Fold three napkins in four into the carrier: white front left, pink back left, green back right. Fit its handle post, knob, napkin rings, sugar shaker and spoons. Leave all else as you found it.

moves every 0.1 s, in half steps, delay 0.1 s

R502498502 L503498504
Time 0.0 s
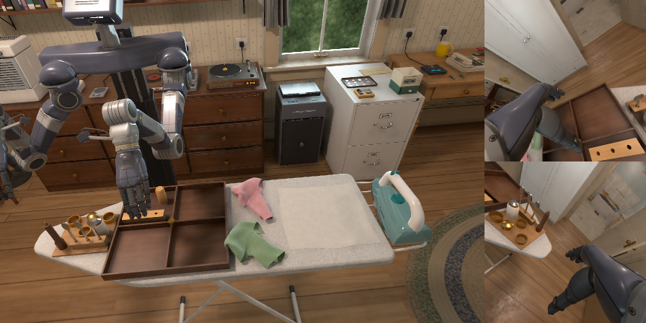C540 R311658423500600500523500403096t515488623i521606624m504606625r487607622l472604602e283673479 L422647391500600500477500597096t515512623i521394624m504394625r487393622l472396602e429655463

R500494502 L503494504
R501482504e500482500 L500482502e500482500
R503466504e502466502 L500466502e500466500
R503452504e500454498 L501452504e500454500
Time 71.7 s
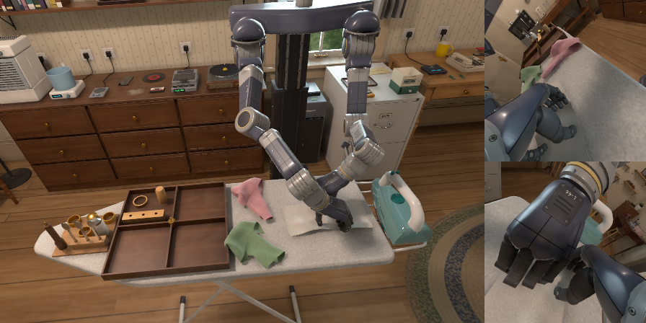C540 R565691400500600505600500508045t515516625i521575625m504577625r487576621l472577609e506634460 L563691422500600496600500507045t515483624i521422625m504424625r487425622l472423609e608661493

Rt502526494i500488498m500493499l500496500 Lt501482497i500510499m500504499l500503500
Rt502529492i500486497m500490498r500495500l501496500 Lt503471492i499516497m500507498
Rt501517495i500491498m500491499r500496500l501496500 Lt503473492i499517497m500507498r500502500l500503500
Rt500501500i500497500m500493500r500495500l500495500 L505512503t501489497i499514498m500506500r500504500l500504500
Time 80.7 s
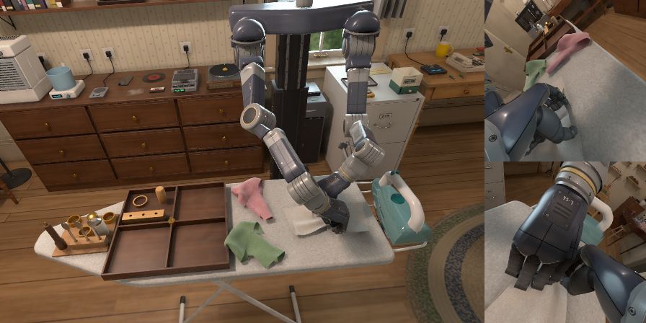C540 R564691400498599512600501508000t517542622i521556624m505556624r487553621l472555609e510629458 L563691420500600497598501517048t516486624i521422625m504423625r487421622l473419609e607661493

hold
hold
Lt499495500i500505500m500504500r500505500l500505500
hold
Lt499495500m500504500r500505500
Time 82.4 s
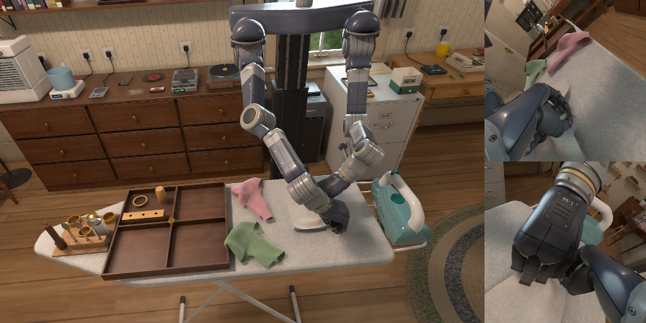C540 R564691400498599512600501508000t517542622i521556624m505556624r487553621l472555609e510629458 L563691419500600496599501517013t516465623i520439624m504435624r487439622l472438609e607661493

Lt500502501i501499501r500502500l500501500
Lt500503501l500501500
Lr500502500
Ll500502500
L503508505t500503501
Lr500501500
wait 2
R501498504t500506497i500495498m500500499r500503501l500503501 L503498504
R501496504t499494501i500504500m499507501r500509501l499508501 L503488504
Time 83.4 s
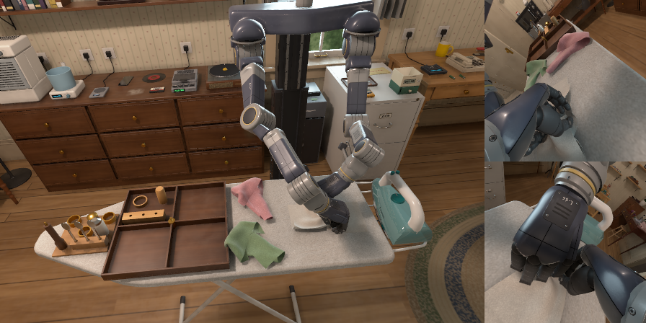C540 R564691400498599512600501508000t517542622i521556624m505556624r487553621l472555609e510629458 L563691419500600496598501517014t515466624i521439625m504437625r487442622l472441609e607661493

Rt498484502i500511501m499511501r500514500l500511500 L503480504m500501500r500501500
R499494504t498482502i500512501m499511501l499511500 L501476504
Rt499487502r500508499l500509500 L501482504
Rl501506500 Lt500503500i500497500m500497500r500493500l500494500
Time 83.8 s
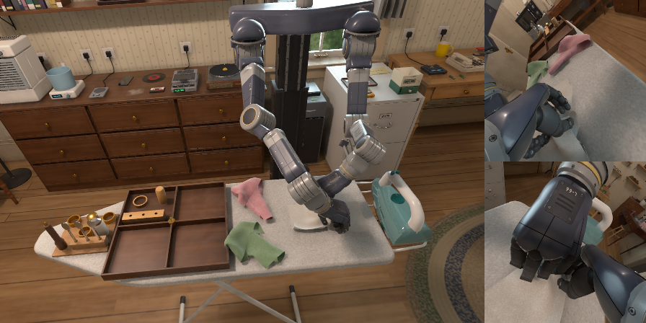C540 R564691400498599512600501508020t515530624i521565625m504566625r487565622l472565609e510629458 L563688420501600497599500517016t515469624i521438625m504438625r487443622l472441609e607661493

Lr500492500l500492500
Lr500492500
Rt500501500
hold
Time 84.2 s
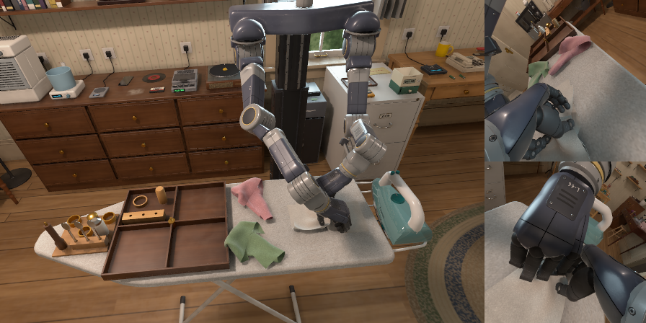C540 R564690400498599512600501508029t515525625i521568625m504568625r487569621l473571609e510629458 L563687420501600497599500517021t515471624i521435625m504435625r487435622l472434609e607661492

hold
R499496506
hold
hold
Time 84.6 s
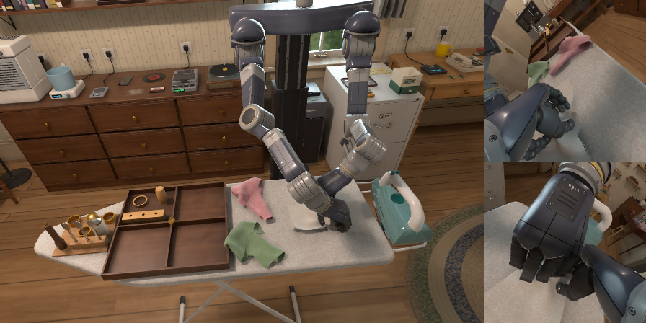C540 R564690400498599512600501508028t515526625i521568625m504568625r487569621l473571609e510629458 L563687420501600497599500517022t515471624i521435625m504435625r487434622l472433609e607661492

hold
R499482504500502500500t500492500i500507500m500507500r500508500l500507500 L501482504t500508500i500492500m500492500r500492500l500492500
R497462505498504498500t500489500i500511500m500511500r500511500l500510500 L502464508502502500500t500514500i500486500m500486500r500490500l500487500
R493446504494504499500l500509500e461500500 L506454509504502501500r500489500l501488500
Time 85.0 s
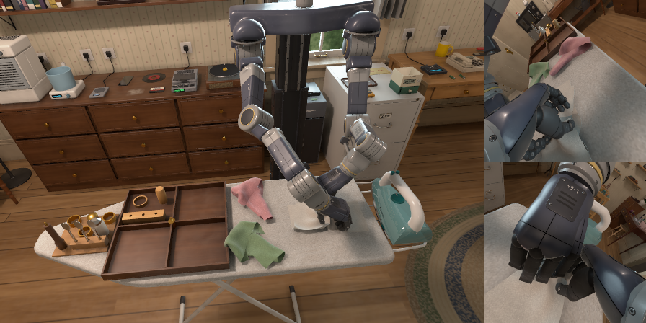C540 R564688400498599512600501507034t515522625i521572625m503572625r487573621l473575610e509630458 L563685420501600497599500517029t515475624i521431625m504431625r487430622l472429609e607660492

R490440502492506500500 L510454508506500501500r500492499l501492500
R488450502494512499500 L514462507504490501500
R486468503496518499500 L519474502500480500500
R482478502496522501500 L525482501500476500500
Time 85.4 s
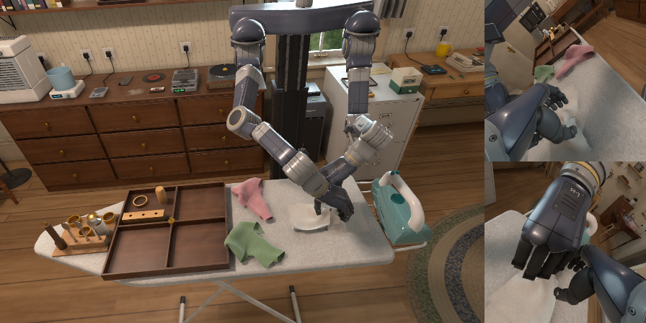C540 R562677400500600507600500499049t515515625i521579625m503579625r487580621l473581610e499631459 L566676421500600500598500521049t515485624i521421625m504421625r487420621l473418610e608659490

R476482503498526500500 L528482498500476500500
R470484502498526500500 L530484498500476500500
R467486500496524501500 L532486496500476500500
R467488498496524501500 L531488494500476500500
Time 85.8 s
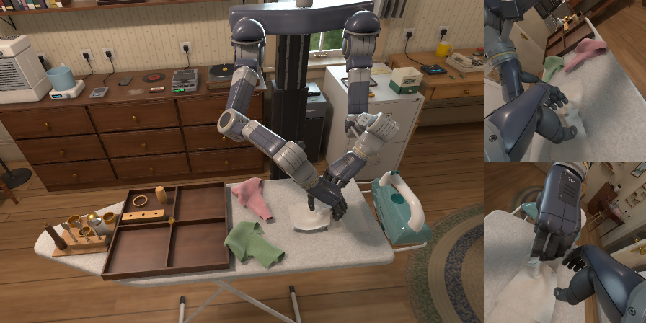C540 R556673399500600504598500480050t515515625i521579625m503579625r487580621l473581610e491635463 L572673421500600500592500539050t515485624i521421625m504421625r487420621l473418610e609660492

R467490498498524500500 L531492492500476500500
R467490500498524500500 L527494493500478500500
R470492502496526501500 L525494491500478500500
R476494501496526501500e476508515 L520494490500476500500
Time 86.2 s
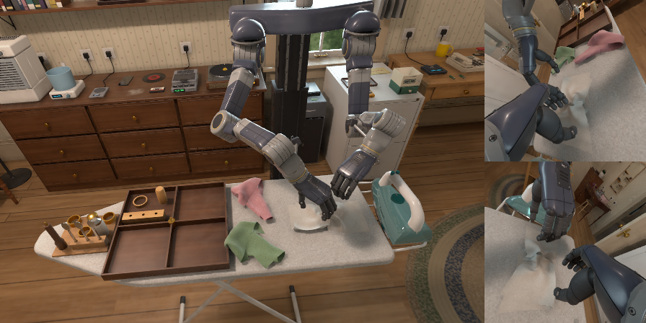C540 R549671399501600502593500462050t515515625i521579625m503579625r487580621l473581610e484639467 L578671419500600500584500555050t515485624i521421625m504421625r487420621l473418610e610661493

R482496502498524500500 L518496490500476500500
R486498501498524502500 L514498489500476500500
R490500500500524502500 L512500487500476498500
R492500502500524500500 L509500486500476498500
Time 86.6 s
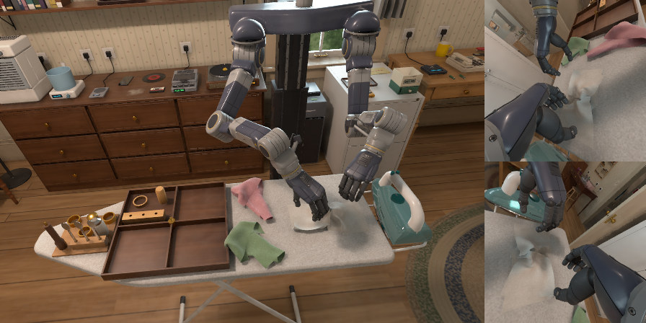C540 R545670398500600500584500445050t515515625i521579625m503579625r487580621l473581610e479641470 L582670416500600500572500570050t515485624i521421625m504421625r487420621l473418610e610662494

R494498501500526500500 L509500486500476500500
R494498501500526500500 L511498486500476500500
R494500501498524500500 L511498486498478500500
R494500501498524500500 L509500484498478500500
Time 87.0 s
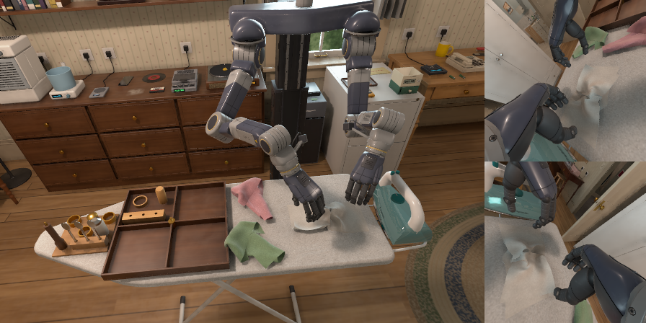C540 R543671398500600500571500430050t515515625i521579625m503579625r487580621l473581610e479644473 L584670412500600500558500582050t515485624i521421625m504421625r487420621l473418610e609662495

R494500499500526500500 L509502484500476500500
R496502501500526500500 L509502482500476500500
R498502500500524500500 L508502480500476500500
R498502500500524500500e502500500 L510502480500476498500
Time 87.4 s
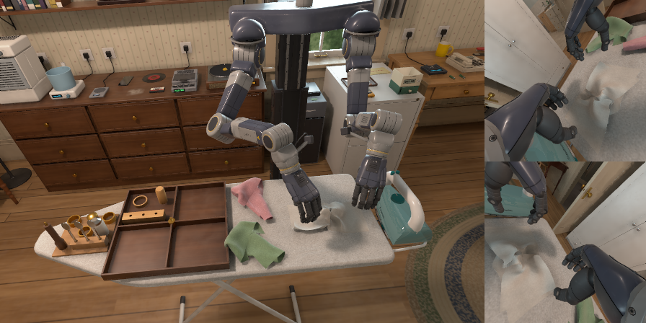C540 R542671397501600500556500417050t515515625i521579625m504579625r487580621l473581610e479646474 L586671408500600500542500591050t515485624i521421625m504421625r487420621l473418610e609662494

R496502501500524502500 L510502480498476498500
R496504501500524502500 L506504480498476500500
R498506500500524500500 L506506480500478500500
R500504500500520500500 L507504484500482500500
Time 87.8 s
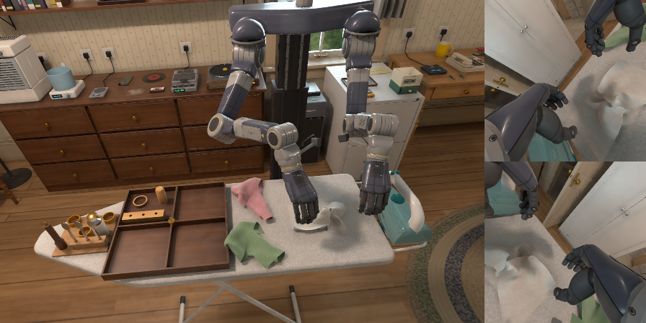C540 R541672397500600500540500408050t515515625i521579625m504579625r487580621l473581610e480646475 L588672403500600500525500597050t515485624i521421625m504421625r487420621l473418610e607661493

R502502502500514500500 L504502489500486500500
L501500494
R500500502498502500500
hold
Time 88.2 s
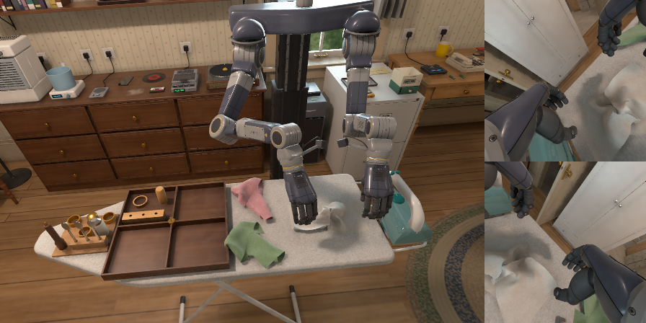C540 R541673397500600500532500405050t515515625i521579625m504579625r487580621l473581610e481647475 L589673400500600500517500599050t515485624i521421625m504421625r487420621l473418610e606660492

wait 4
R500500502
hold
hold
hold
R496498521502500502500 L506500521
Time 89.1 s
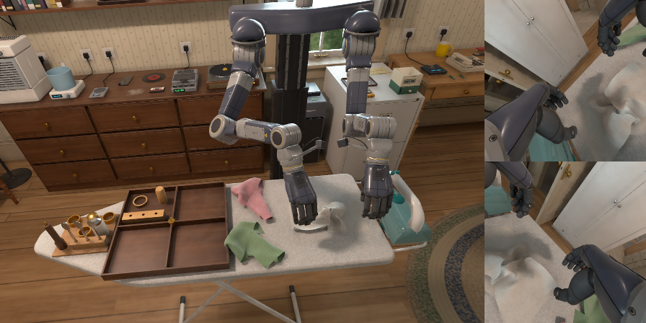C540 R541673397500600500531499405050t515515625i521579625m503579625r487580621l473581610e481648475 L589673400500600500517500599050t515485624i521421625m504421625r487420621l473418610e606660492

R492500540505502503500 L510500541504498497500
R488502562505502505500 L514500558505498495500
R484504574505502505500e482522532 L516502570505498495500
R484506574505502505500 L516508572507498495500
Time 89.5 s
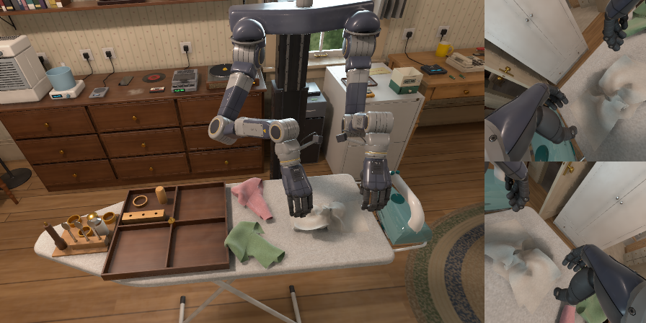C540 R539674407498600503530503405050t515515625i521579625m504579625r487580621l473581610e479651479 L591673410502600502516497599050t515485624i521421625m504421625r487420621l473418610e607663496

R485508566507502507500 L515510564509498494500
R487512558508502509500 L513512555509498494500
R491514549507502507500 L511514547507498495500
R494516540507502507500 L507516537507498495500
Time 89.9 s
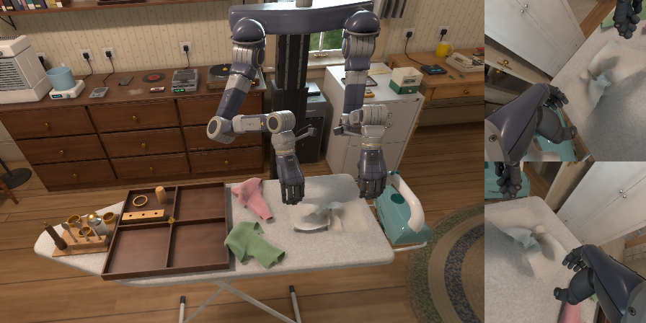C540 R535676420493600507528509404050t515515625i521579625m503579625r487580621l473581610e477656486 L594676423506599508514491599050t515485624i521421625m504421625r487420621l473418610e608668505

R494518532507500507500 L506516529507498495500
R496520521507500507500 L502520520507500496500
R498524511505502505500 L502526510507500496500
R501538506503502504500 L501538504
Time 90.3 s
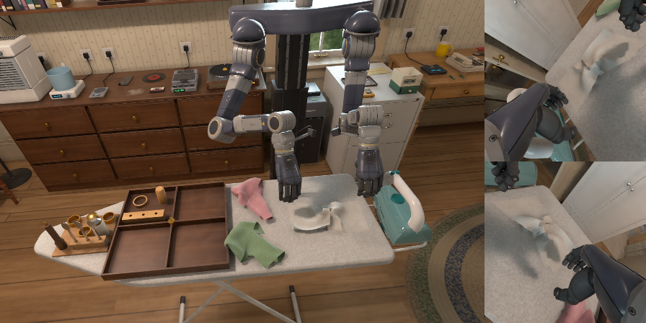C540 R534680426488599512527515405050t515515625i521579625m503579625r487580621l473581610e477658490 L595680429510599513513486598050t515485624i521421625m504421625r487420621l473418610e608669509

R501548504e500510520 L500548502
R500542502 L500544502
R500528502 L500530502
R500514502 L500514502
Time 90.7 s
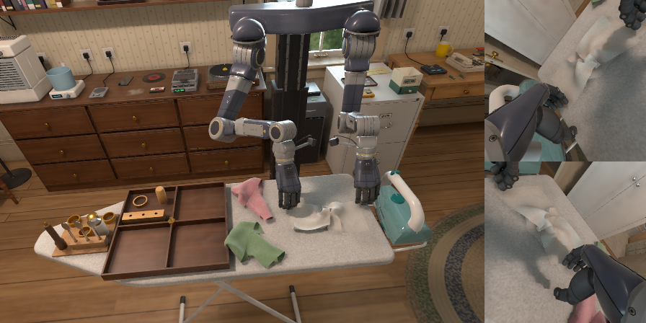C540 R534689426487598513526516405050t515515625i521579625m503579625r487580621l473581610e477660493 L595690429510598515512484598050t515485624i521421625m504421625r487420621l473418610e608670513

R500504502
Li500499501
hold
Li500498501
R496502503 L503504504
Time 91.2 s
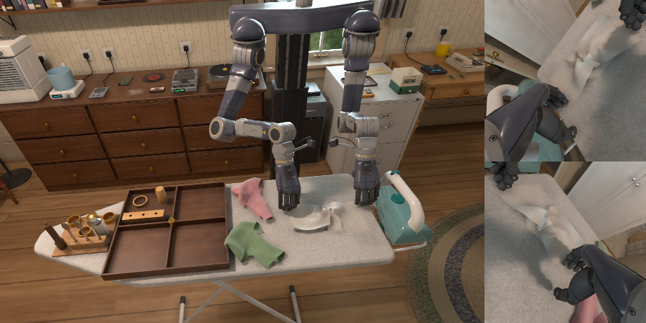C540 R534690426488599512526515405049t515515625i521579625m503579625r487580621l473581610e478661494 L595690429510599514512485598049t515486624i521422625m504421625r487420621l473418610e609671514

R490502502 L507504505
R484502499 L511504504
R479502498i500501501 L513504504i499498500
R479502498 L515504505i499498500
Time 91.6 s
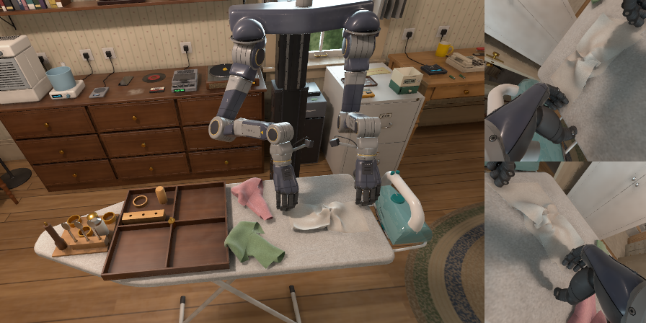C540 R532690426488599512526515405049t515515625i521579625m503579625r487580621l473581610e477661495 L596690429510599514513485598050t515486624i522421625m504421625r487420621l473418610e609671514

R479504498 L515504505502498498500
R481504498 L513504504
R484504499i499502500 L511504504
L509504502
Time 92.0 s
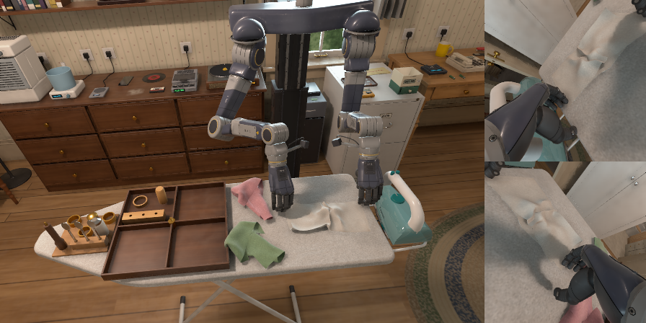C540 R528690425488599512527515405050t515514624i522579626m503579625r487580621l473581610e476661497 L598690429510599513512485598050t515486624i521420625m504421625r487420621l473418610e609671515

hold
Ri499502500
hold
Ri499502500
hold
R498502500i499502500 Li499500500
R498492500 L505494503
R498480500 L505484503i499501501
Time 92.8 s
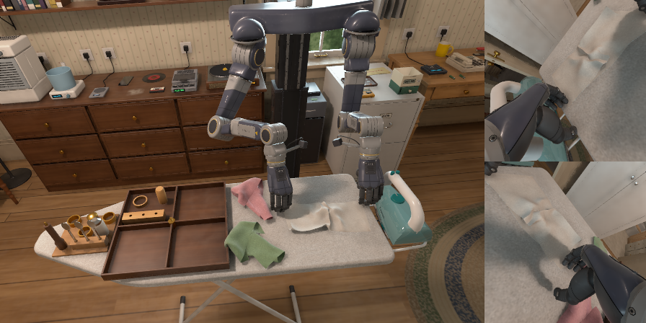C540 R527690425488599512527515405050t515514624i521579625m503579625r487580621l473581610e475661497 L598690429510599513512485598050t515486624i521420625m504421625r487420621l473418610e609671515

R504476499500498498500 L500478500500502502500
R509482496499494496500i501499500 L495480495500506502500i500501500
R524490485499490496500 L487488484499508504500i501500499
R535496473501488496500 L476496470499510506500
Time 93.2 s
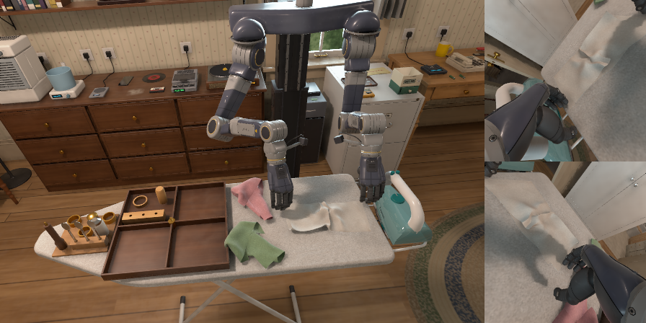C540 R528686424489599512528515405051t515514624i520581625m503579625r487580621l473581610e475660495 L598686429510598514514485598050t515486624i520421626m504421625r487420621l473418610e609670513

R540500466501490494500i500499500 L472500463499512506500
R540502468499490494500 L472500463497512507500
R531506480499490494500 L481504475497510507500
R517510493499492494500e500496492 L490510490499506504500
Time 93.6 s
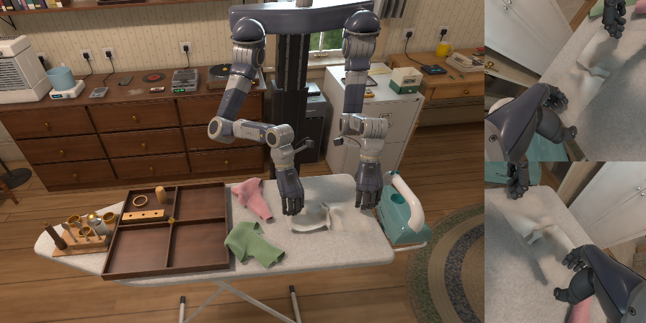C540 R536686417491599512537514408050t515514625i521580625m503579625r487580621l473581610e478656487 L592686421507599513523486596050t515486624i521420625m504421625r487420621l473418610e608668506

R506516499 L498516500498504502500
R500520502 L500520502
R499514504 L500514502
hold
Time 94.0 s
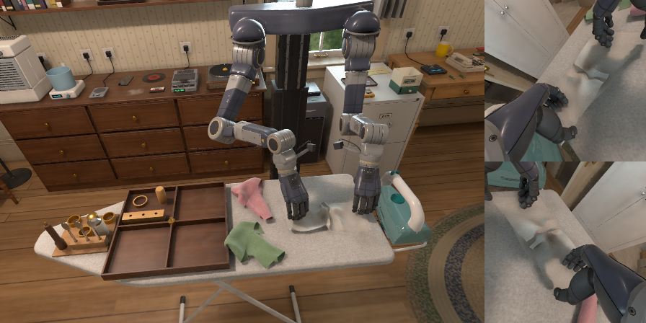C540 R539690416494599512540513410050t515514625i521579625m503579625r487580621l473581610e478657487 L591690419505599512527487595050t515486624i521420625m504421625r487420621l473418610e609668506

hold
R496502501 L502502502
R492502502 L507502503
R486502501 L511500504
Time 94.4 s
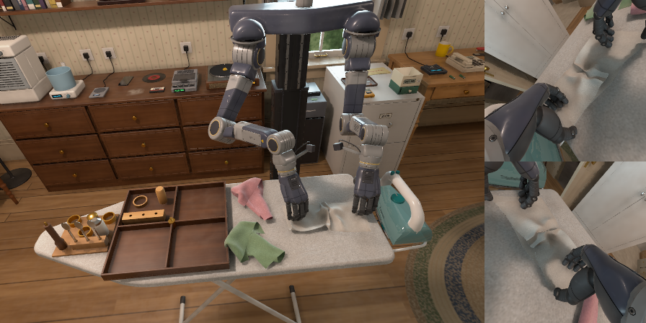C540 R539690416494599511541512409050t515514625i521579625m504579625r487580621l473581610e478657488 L591690419505599511527488596050t515486624i521421625m504421625r487420621l473418610e609668507

R482502502 L513500504i499500501
R480502500 L513502504
R478502500 L515502503
R480502500m501500501 L515502505i499501500
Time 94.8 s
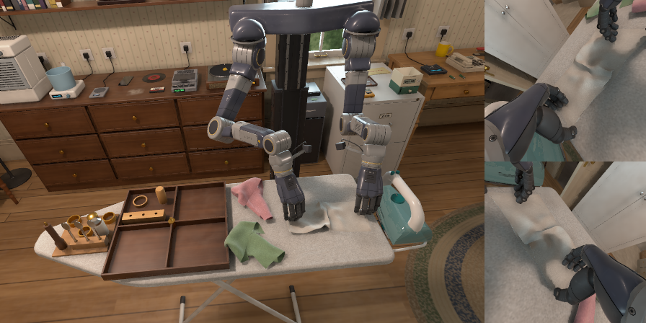C540 R535690416494599511541512410050t515514625i521579625m504579625r487580621l473581610e477657489 L593690419505599511527488596050t515486624i521420626m504421625r487420621l473418610e609669507

R482502500 L515504505
R484502501 L513504504
R488502502 L511504504
R492502502
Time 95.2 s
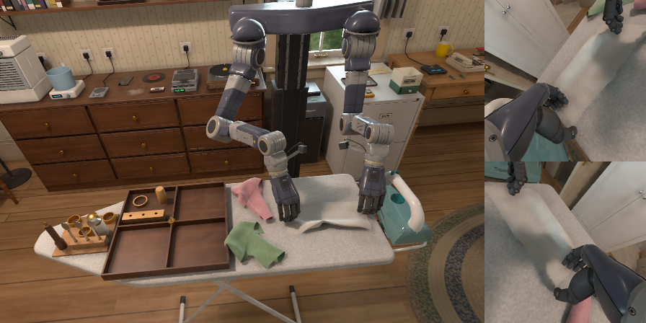C540 R532690415494599511541512409050t515514625i521579625m505579625r487580621l473581610e475658490 L596690420505599511527488596050t515486624i521420626m504421625r487420621l473418610e610669508

Rm499500500
hold
hold
R498486502 L505488503
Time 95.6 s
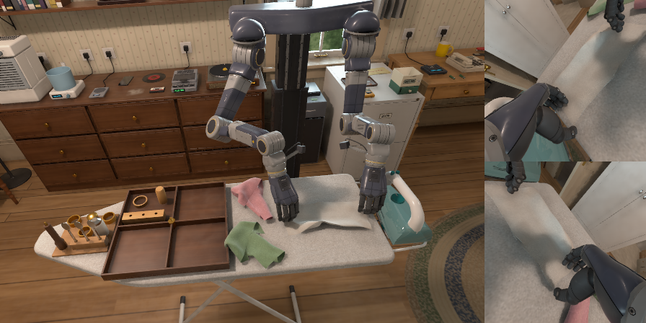C540 R531690415494599511541512410050t515514625i521579625m504579625r487580621l473581610e475658491 L596690420505599511527488596050t515486624i521420626m504421625r487420621l473418610e610669508

R498470502500500502500i499500500 L505472503i500502499
R502462502498492500500 L500464502500504500500
R502464502498486498500 L499466504498512500500i501500500
R502468500497480496500e485482487 L496472509498518502500
